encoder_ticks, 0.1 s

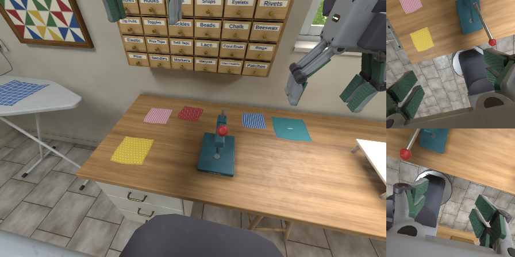R joints 115 49 -75 114 -59 113 -106, 400 -161 477, 0 0 -100, 0 -100 0, 87. L joints 132 42 -91 91 124 -115 57, 471 188 567, 0 0 -100, 0 -100 0, 112. Torso joints 330. Camera 106 16 639, 71 15 -69, 20 -98 0
3361,2602,1193,3343,1379,3328,840,87,3552,2531,1012,3088,3459,737,2692,112,330

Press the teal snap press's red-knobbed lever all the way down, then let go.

3411,2549,1096,3318,1377,3255,835,47,3552,2531,1012,3088,3459,737,2692,112,330
